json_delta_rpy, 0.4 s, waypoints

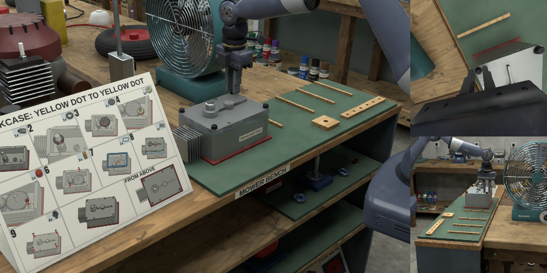R 633 -28 126, 0 0 -100, -95 30 0, 20. Base. Camera -48 1046 653, 52 -71 -48, -81 -59 0

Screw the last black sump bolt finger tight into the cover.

{"arm": {"position": {"x": -0.4, "y": 0.3, "z": -0.1}, "rotation": {"roll": 0.0, "pitch": 0.1, "yaw": 55.5}}, "base": {"forward": -0.1, "left": -0.5, "turn_left": 0.0}}
